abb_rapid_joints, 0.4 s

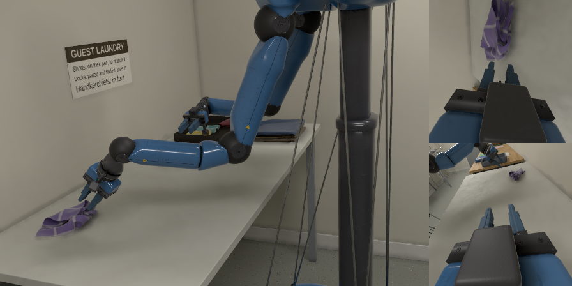R joints 15 22 71 76 -103 -91, 559 -123 173, 3 97 -25, 100 -3 0, 36. L joints 34 16 87 24 -68 -126, 606 472 103, 67 0 -74, -74 -1 -67, 28. Torso joints 728. Base. Camera -257 1480 601, 38 -88 -27, -92 -38 -8
T_ROB_R: MoveAbsJ [14.7,22.0,70.7,76.1,-103.5,-90.6], vmax, fine, tool0;
T_ROB_R: g_MoveTo 35.6;
T_ROB_L: MoveAbsJ [34.1,16.3,86.7,23.8,-68.1,-125.7], vmax, fine, tool0;
T_ROB_L: g_MoveTo 27.8;
Set_torso [728.0];
Set_base [0.0,0.0,0.0];

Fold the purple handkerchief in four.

T_ROB_L: MoveAbsJ [32.3,14.3,86.8,22.6,-61.6,-122.5], vmax, fine, tool0;
T_ROB_L: g_MoveTo 30.8;
Set_base [0.0,-0.2,0.0];
